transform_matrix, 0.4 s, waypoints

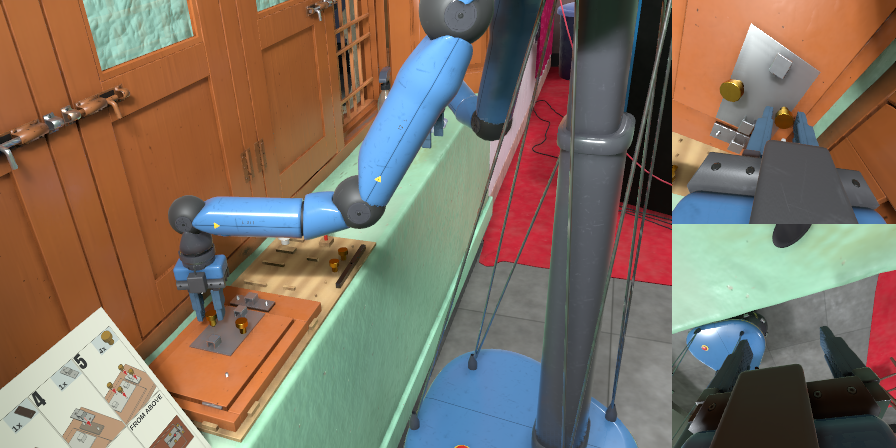R 379 -481 133, 0 0 -100, 0 -100 0, 94. L 526 427 75, 0 0 -100, 90 44 0, 31. Base. Camera -230 1166 791, 45 -76 -47, -88 -47 -9
right matrix: 1.000 -0.003 0.001 0.379 -0.003 -1.000 0.000 -0.481 0.001 0.000 -1.000 0.133; gripper: 0.094
left matrix: -0.436 0.900 0.000 0.526 0.900 0.436 0.004 0.427 0.003 0.002 -1.000 0.075; gripper: 0.031
base: 0.000 0.000 0.000

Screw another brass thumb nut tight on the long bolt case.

left matrix: -0.680 0.733 -0.001 0.526 0.733 0.680 0.004 0.427 0.003 0.002 -1.000 0.075; gripper: 0.000
